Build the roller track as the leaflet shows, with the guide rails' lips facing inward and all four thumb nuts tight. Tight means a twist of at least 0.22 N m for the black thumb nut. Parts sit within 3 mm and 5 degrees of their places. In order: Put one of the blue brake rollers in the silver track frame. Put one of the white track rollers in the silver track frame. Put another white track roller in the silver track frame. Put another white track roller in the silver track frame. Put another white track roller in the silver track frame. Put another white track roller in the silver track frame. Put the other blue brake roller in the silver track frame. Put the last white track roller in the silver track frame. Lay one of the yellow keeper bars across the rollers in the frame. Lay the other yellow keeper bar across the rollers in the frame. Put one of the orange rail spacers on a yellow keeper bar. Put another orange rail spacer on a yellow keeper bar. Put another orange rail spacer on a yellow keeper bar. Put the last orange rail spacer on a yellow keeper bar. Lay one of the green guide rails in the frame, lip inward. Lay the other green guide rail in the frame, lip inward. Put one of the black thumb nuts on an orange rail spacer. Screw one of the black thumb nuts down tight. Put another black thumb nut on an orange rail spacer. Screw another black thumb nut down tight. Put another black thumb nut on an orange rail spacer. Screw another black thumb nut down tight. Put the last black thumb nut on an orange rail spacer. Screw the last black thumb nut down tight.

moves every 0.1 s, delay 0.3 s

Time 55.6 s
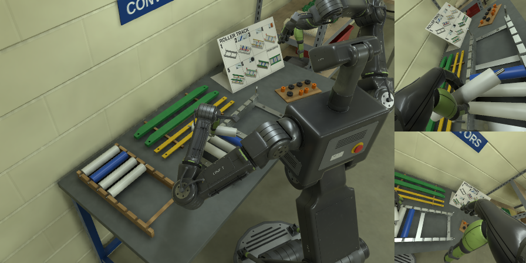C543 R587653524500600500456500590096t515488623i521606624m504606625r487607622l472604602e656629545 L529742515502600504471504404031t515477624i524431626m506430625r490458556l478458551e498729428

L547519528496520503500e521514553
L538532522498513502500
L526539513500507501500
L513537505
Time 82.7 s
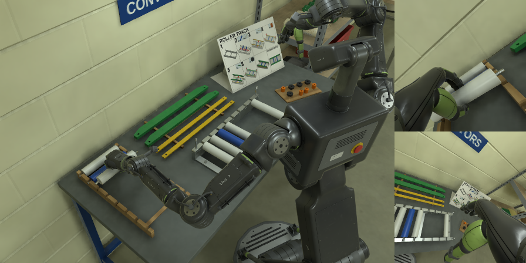C543 R587653524500600500456500590096t515488623i521606624m504606625r487607622l472604602e656630545 L426758481473593523572536441032t515478624i523431625m506431625r490459557l479459552e507721398

L558495529500517500500
L558497529500517500500
L557498529500516499500
L557498529500516499500
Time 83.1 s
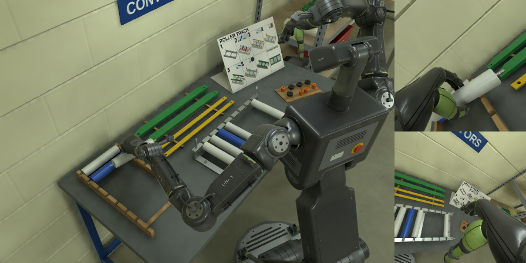C543 R587653524500600500456500590096t515488623i521606624m504606625r487607622l472604602e656630545 L449753493478593529556536425032t515478624i524431625m506431625r490457556l478458551e509719394

L557497529501516500500
L557497529501517500500e489494510
L557498529500516499500e485493515
L558499530500516499500
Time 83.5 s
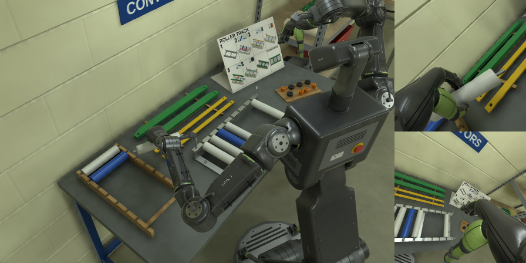C543 R587653524500600500456500590096t515488623i521606624m504606625r487607622l472604602e656630545 L473752506486593533536536414032t515478624i524431625m506431625r490457556l478458550e507719396

L558499530501516500500
L558498530501516500500
L557497530500516500500e495521535
L556497530500516500500e500528539
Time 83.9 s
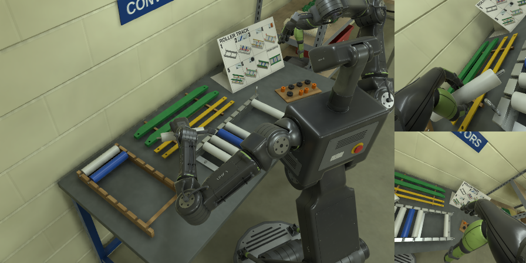C543 R587653524500600500456500590096t515488623i521606624m504606625r487607622l472604602e656630545 L495752518493594535518535408032t515478624i524431625m506431625r490457556l478458550e501719404

L551497527501515499500
L540497520501512499500
L531497515500509500500
L530498514500508500500
